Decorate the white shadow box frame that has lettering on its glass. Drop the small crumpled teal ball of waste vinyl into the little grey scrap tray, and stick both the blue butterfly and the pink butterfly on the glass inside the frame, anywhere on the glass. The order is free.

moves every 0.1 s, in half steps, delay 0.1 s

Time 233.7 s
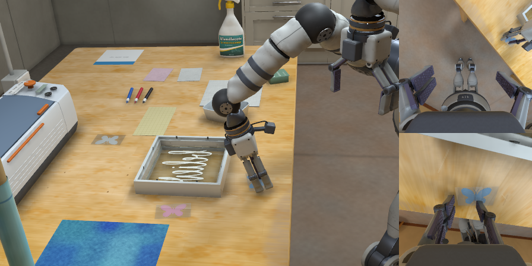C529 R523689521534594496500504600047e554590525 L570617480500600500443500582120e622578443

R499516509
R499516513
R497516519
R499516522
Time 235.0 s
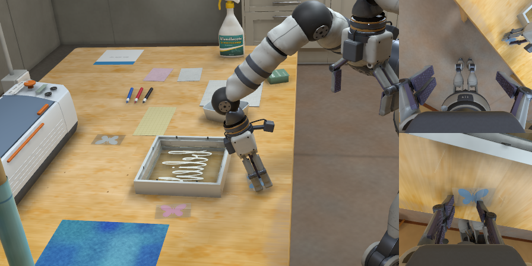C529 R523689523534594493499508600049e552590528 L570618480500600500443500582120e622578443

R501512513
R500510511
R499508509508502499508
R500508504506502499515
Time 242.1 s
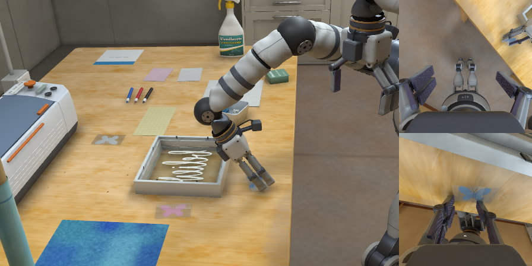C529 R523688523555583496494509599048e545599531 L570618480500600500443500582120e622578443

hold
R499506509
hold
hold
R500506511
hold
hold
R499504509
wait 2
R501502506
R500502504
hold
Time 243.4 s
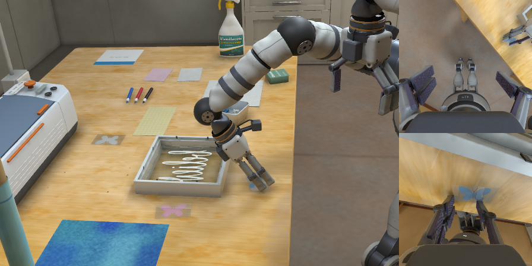C529 R523688523555583496494508600047e545599530 L570618480500600500443500582120e622578443

R500502504
hold
hold
R500502504
R500500504
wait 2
R500498504
hold
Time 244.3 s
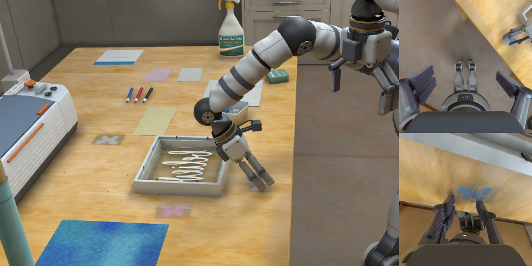C529 R523688523555583497494507600047e545599530 L570618480500600500443500582120e622578443

hold
R501498506
R501496506
hold
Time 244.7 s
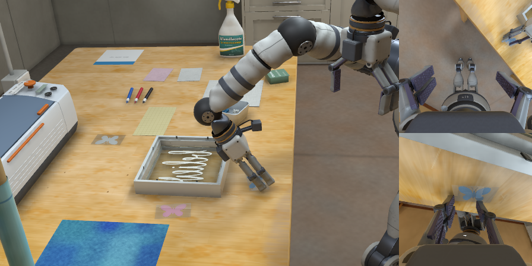C529 R523688523555583497494507600047e545599530 L570617480500600500443500582120e622578443

hold
hold
R501498506504500500500
R500496504509500501500
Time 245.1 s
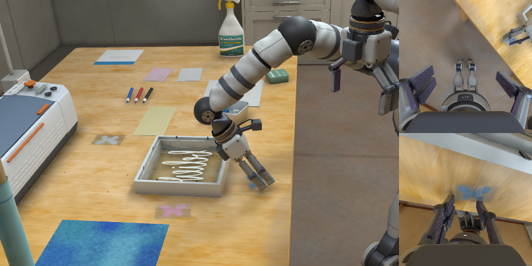C529 R523688523555583497494507600047e545598530 L570618480500600500443500582120e622578443

R502494504512500502500
R502496504513500501500
hold
hold
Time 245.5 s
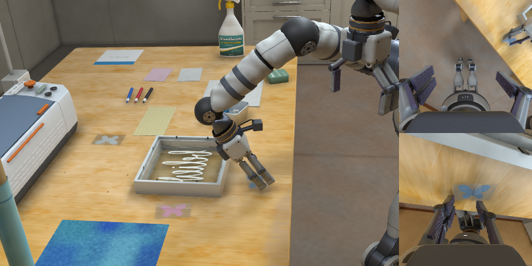C529 R523687523554584502495501600047e546598528 L569618480500600500443500582120e622578443

R501500506
hold
hold
R500498504509500501500
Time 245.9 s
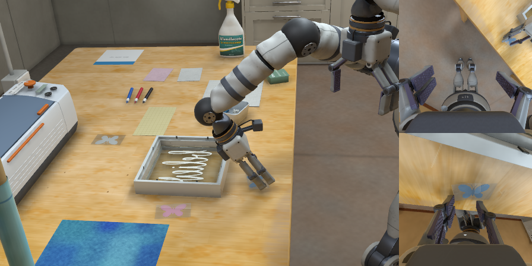C529 R524687523554584503494500600047e547599528 L570618480500600500443500582120e622578443

R502498504515500500500
R501496497515500500500
R499496494513500501500
R500496496509500501500
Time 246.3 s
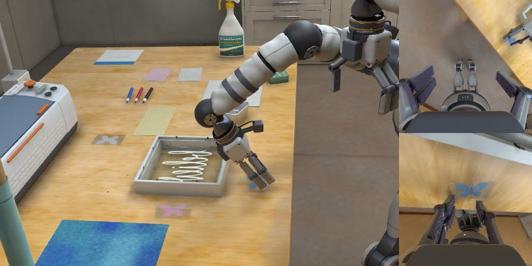C529 R524686523554584509495493600046e548600525 L570618480500600500443500582120e622578443

hold
hold
hold
R493502499492504512500
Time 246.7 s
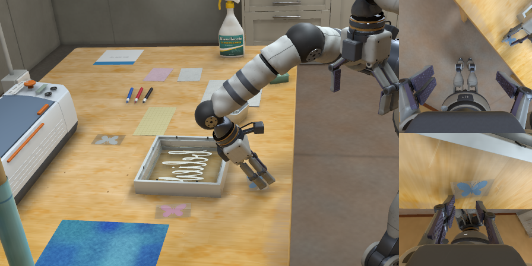C529 R524686522554583512495489599046e548601524 L570618480500600500443500582120e622578443

R490504496483508522500e520462502
R495504493479510528500e529450503
R501506493482512529500e534450503
R507510495488512527500e534458499
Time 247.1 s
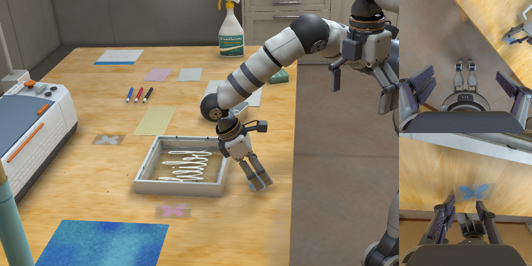C529 R522687522543590502500498600046e552595525 L570617481500600500443500582120e623578443

R507512497493510525500
R504510500497506514500
R503512503500502504500
R499506507
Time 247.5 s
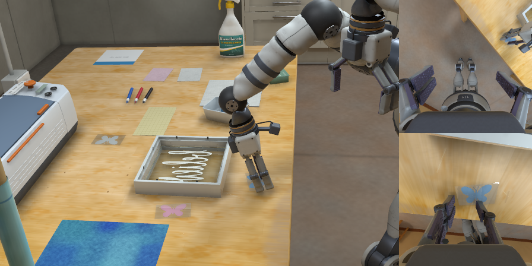C529 R524689521528596494507504600046e557588524 L570618481500600500443500582120e622578443

R498506510
R497506512
R498506516
R498506516
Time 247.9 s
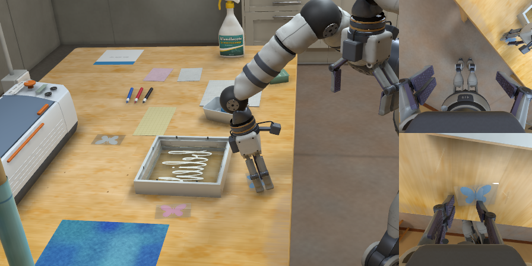C529 R524689522528596493506506600047e557588525 L570618480500600500443500582120e622578442

R498506512
R499504509
R501504506
R499502503
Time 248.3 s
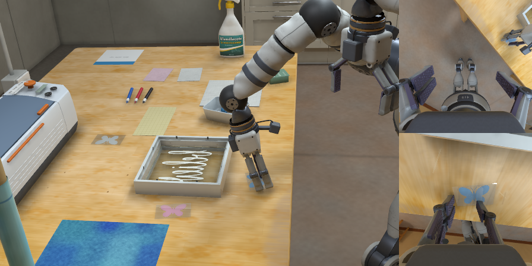C529 R524689523528596493506506600047e556587526 L570618480500600500443500582120e622578442

R500500500
R499498498
hold
R500498500
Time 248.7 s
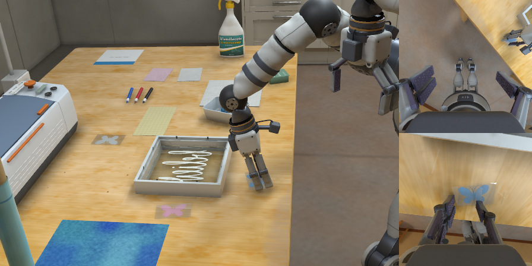C529 R523689523528596494507505600046e557587525 L570618480500600500443500582120e622578443

R503498501501500502500
R504500498505500513500
R505502496508500525500e544480481
R506500498512500534500e553472482
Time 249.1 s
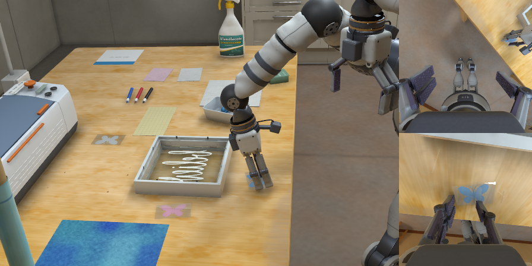C529 R524689523525597495507503600046e559586524 L569617481500600500443500582120e622578443

R506500499513500536500e555470487
R504500498511498537500e554474488
R504504500510494533500e543482493
R499498503504484520500e517480510
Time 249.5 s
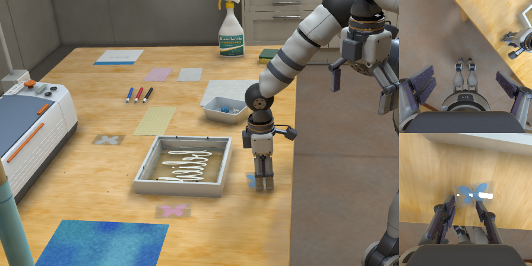C529 R525689523500600503506497600046e569581521 L570618481500600500443500582120e622578443

R497500503502476506500e490484524
R496500502500482500500e484490520
R498500501
R500500500500498500500
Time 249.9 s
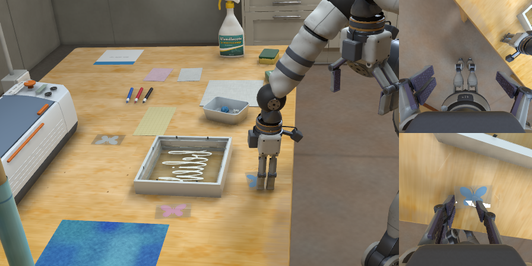C529 R524689523491599505494495600046e570578524 L569618481500600500443500582120e622578443

hold
hold
R503496497496508486500
R503494492493514473500
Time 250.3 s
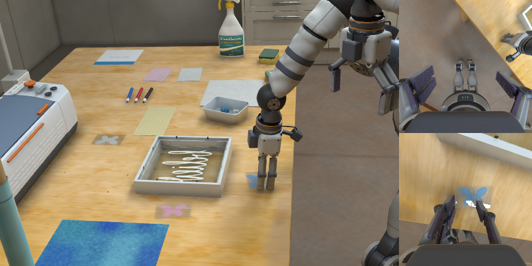C529 R524689523491599505493495600046e570578524 L569618480500600500443500582120e622578443

R499496494491516465500
R497500497491512465500
R496502500490510465500
R496502500490508467500
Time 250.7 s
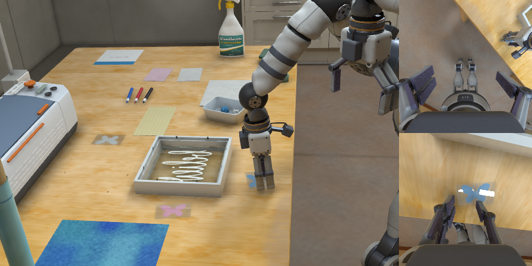C529 R525688522513599499502500600046e562580528 L570618480500600500443500582120e623578442

R497506503495506478500
R500510504
R501508506
R499506509
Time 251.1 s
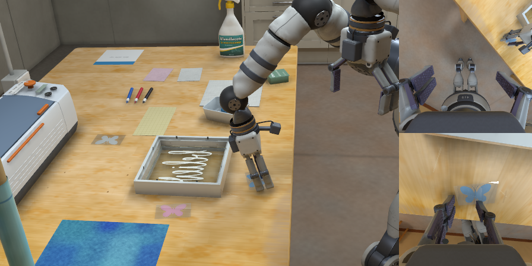C529 R524689522528596494507504600046e553584532 L570617480500600500443500582120e623578443

R501506513500500500500
R502508514
R501508513
R500508511
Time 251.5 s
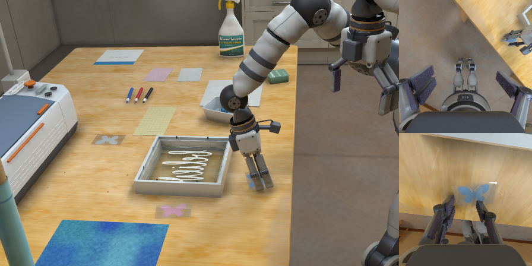C529 R524689523528596493507506600048e553584534 L570618480500600500443500582120e622578443

hold
hold
R499506509
R499504507
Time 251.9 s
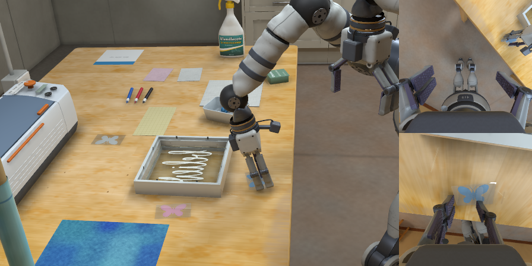C529 R524689523528596492507506600048e553584534 L570618480500600500443500582120e622578442

R498502505
R500500504
hold
R500498500
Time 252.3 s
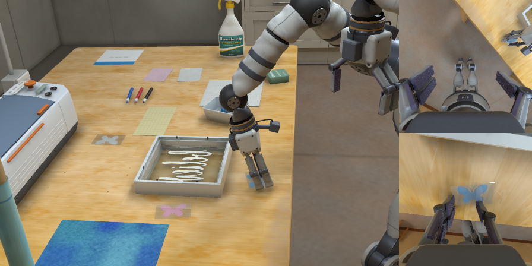C529 R524689524528596493507505600046e553584534 L570618481500600500443500582120e622578443

R500498500
R500496500
R500498500
hold
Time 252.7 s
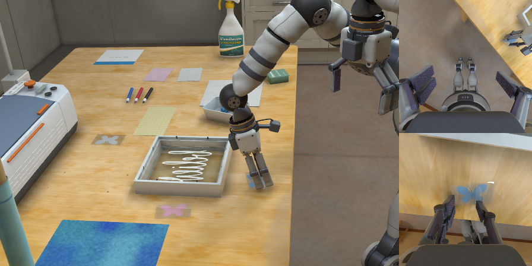C529 R524688524528596494507504600046e553584533 L570617481500600500443500582120e622578443

R501500497
hold
hold
hold
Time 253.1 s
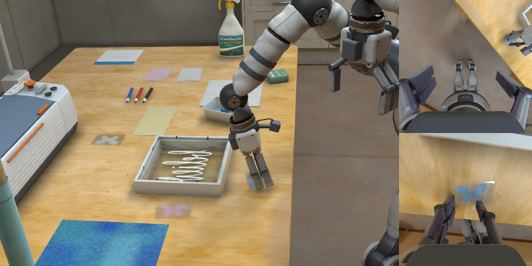C529 R524688524528596494507504600046e553583533 L570617480500600500443500582120e622578443

R503498497500494489500
R506496493497486477500
R501500493496484471500
R497504497497486473500
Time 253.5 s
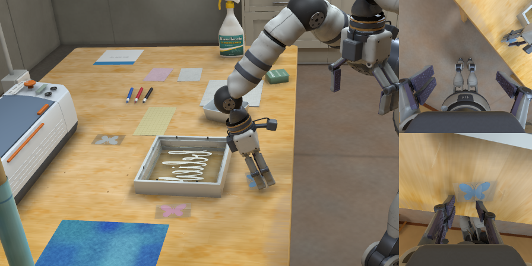C529 R525688523538593495501505600046e551586534 L570618480500600500443500582120e623578443

R496506500498490481500
R497508503
R500506504
R499504507
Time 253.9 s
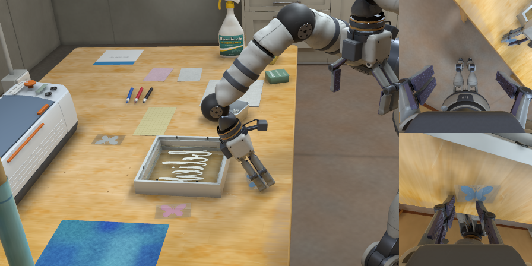C529 R524688523548588496496506600046e545592535 L570617480500600500443500582120e623578443

R498502512
R499502513
R501502513
R501502513
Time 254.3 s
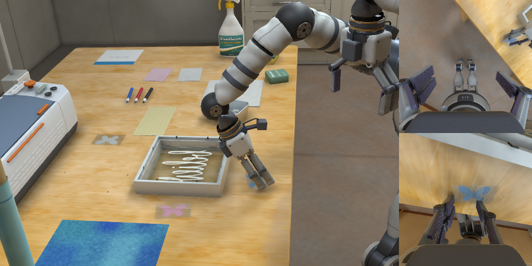C529 R524688524548588496496507600047e545592536 L570618480500600500443500582120e622578443

R501502517
R500502522
R500502526
R499504522
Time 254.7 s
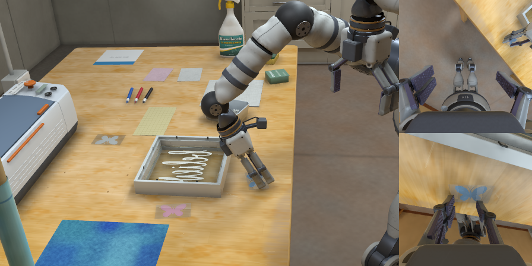C529 R524688526548588495496507600047e545591537 L570618480500600500443500582120e622578443

R497504519
R497504519
R498504516
R499504509
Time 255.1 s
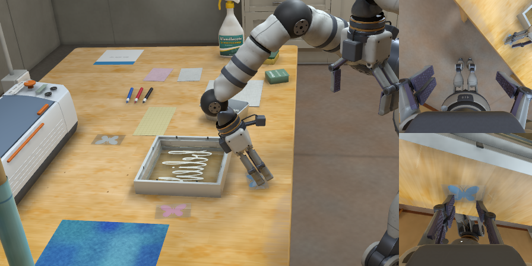C529 R523688529548588496496507600047e544591539 L570618480500600500443500582120e622578442

hold
hold
R500498500503498497500
R500492496503496492500
R500490480502496488500
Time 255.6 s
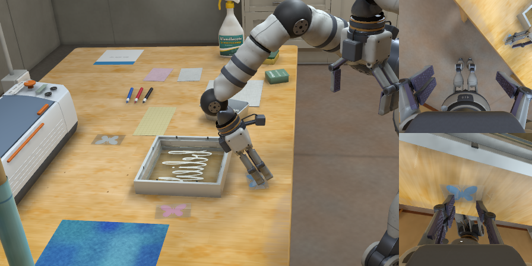C529 R523688530548587496496507600046e544591539 L570618480500600500443500582120e622578443

R499494468502498488500
R501500467501500491500
R502506473
R501510487
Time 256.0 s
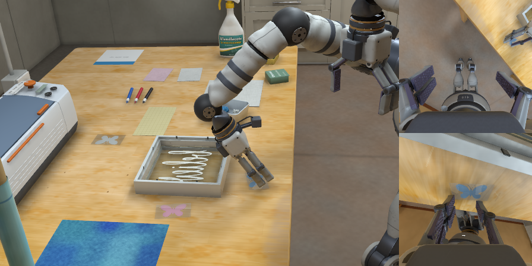C529 R523687525555584498494506600046e543595537 L570618480500600500443500582120e622578443

R498510496
R497508503
R499506507
R498506510
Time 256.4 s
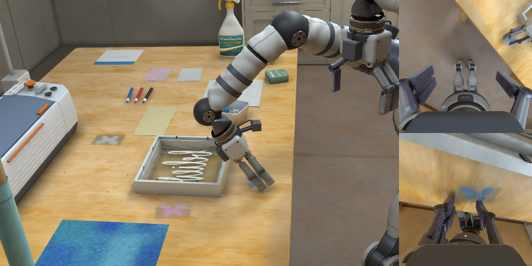C529 R523688523555583498494507600046e542597536 L570617481500600500443500582120e622578443

R497506514
R498506516
R497504514
R500504511
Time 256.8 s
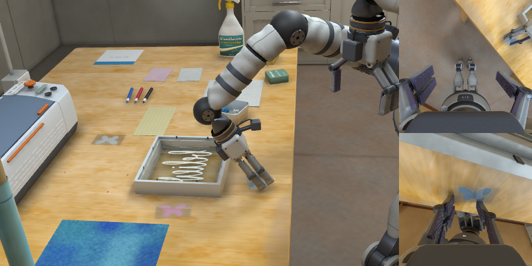C529 R523688524555583496494508600047e542597537 L570618480500600500443500582120e622578442

R499502509
R501500508
R501498506
hold
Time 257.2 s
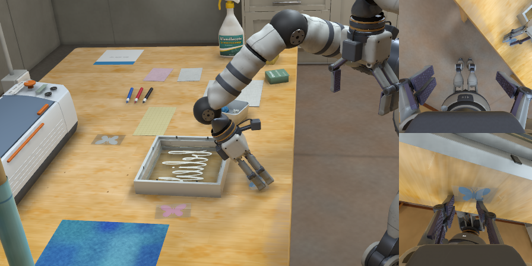C529 R523688524555583496494508600047e542596537 L570618480500600500443500582120e622578443

hold
hold
hold
R502500499
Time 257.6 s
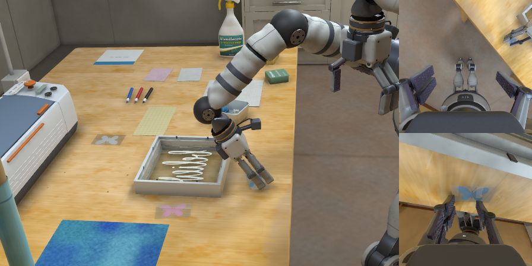C529 R523688525555584497495507600046e542596537 L570617481500600500443500582120e622578443

hold
hold
hold
R500498496
R501498491
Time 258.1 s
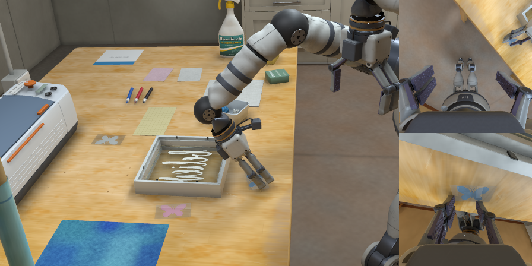C529 R523688525555584498495506600046e542596537 L570618481500600500443500582120e622578443

R500500489
R499502492
R498506496
R501508502
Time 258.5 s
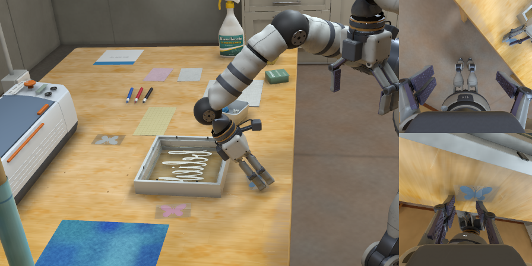C529 R523688523555584498494506600046e542596536 L570618480500600500443500582120e622578443

R501508506
R502508510
R500508511
R501506513
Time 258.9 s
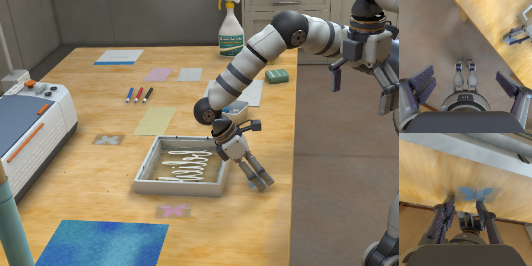C529 R523688523555584497494508600047e542597537 L570618480500600500443500582120e622578443

R499506513
hold
hold
R501506506
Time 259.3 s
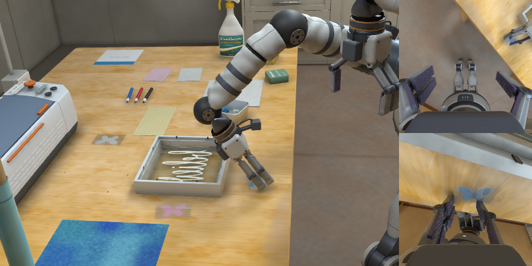C529 R523688524555583496494508599047e541596537 L570618480500600500443500582120e622578442

R500504504
R501502502
hold
R501500502
hold
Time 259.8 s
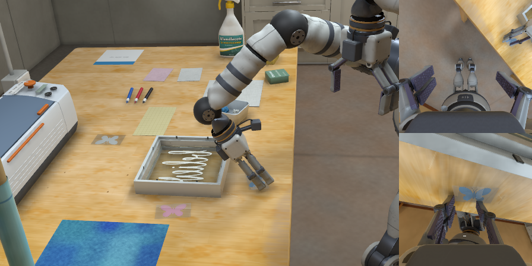C529 R523688524555584497494508600046e542596537 L570618480500600500443500582120e622578443

hold
hold
R501498502
hold
hold
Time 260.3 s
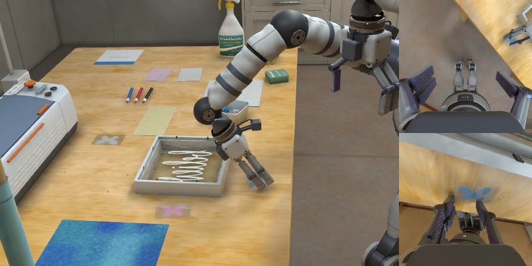C529 R523688524555584497495507600046e542596537 L570618480500600500443500582120e622578443

hold
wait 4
R498500501
hold
hold
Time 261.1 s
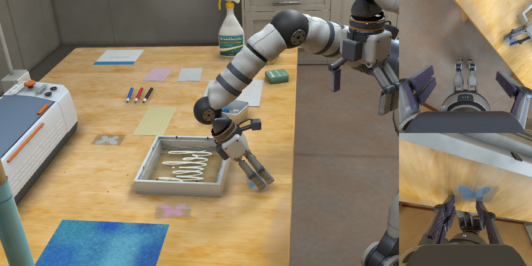C529 R523688524555584498495506600046e542596537 L570618480500600500443500582120e622578443

hold
R487496495501504513500e513486490
R475494491502510525500e524472485
R482498488503512532500
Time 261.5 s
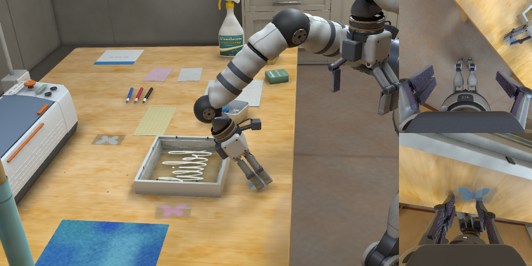C529 R521687524550586497496506600046e543596536 L569617481500600500443500582120e623578442

R499506492504510531500
R505508496502506521500
R504506498
R501508502
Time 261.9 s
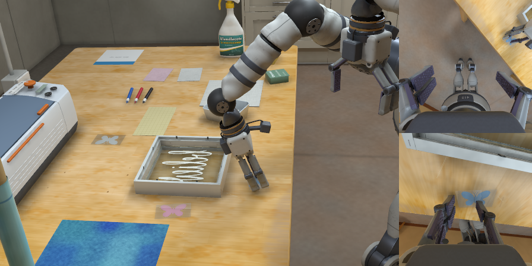C529 R521688522535594496502504600046e549589533 L570618480500600500443500582120e622578443

R500506504
R499506507
R499506509
R498506512
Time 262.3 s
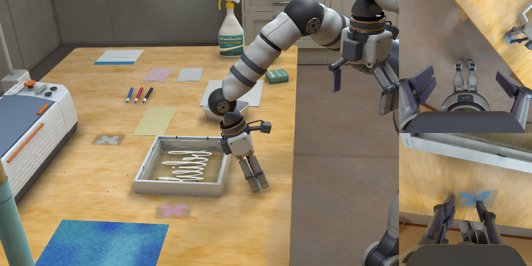C529 R521689522534594495501505600047e549588533 L570618480500600500443500582120e623578442

R499508513
R499508513
R499506513
R500504511
